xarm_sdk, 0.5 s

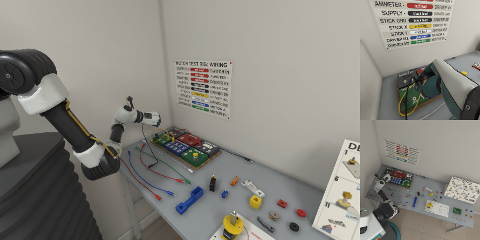R 476 -448 166, 63 -18 -76, -8 -98 17, 0, tips 15 36 124, 16 56 126, 6 45 63, -10 43 56, -22 41 51. Base. Camera -459 -511 580, 91 -7 -41, -11 -99 -7
arm.set_servo_cartesian([476.0, -448.3, 165.5, 167.0, -39.1, 3.8])
arm.set_gripper_position(0)
arm.move_thumb(14.9, 35.6, 123.9)
arm.move_index(16.4, 56.3, 125.6)
arm.move_middle(6.4, 45.0, 62.6)
arm.move_ring(-9.9, 43.0, 56.2)
arm.move_little(-21.8, 41.5, 51.0)
base.move(0.0, 0.0, 0.0)

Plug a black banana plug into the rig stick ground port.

arm.set_servo_cartesian([496.3, -453.7, 87.3, 180.2, -40.7, -4.4])
arm.move_thumb(16.8, 46.1, 120.5)
arm.move_index(17.6, 46.5, 122.6)
arm.move_ring(-10.0, 43.2, 56.1)
arm.move_little(-21.4, 41.4, 51.0)
base.move(0.1, 0.0, 0.0)
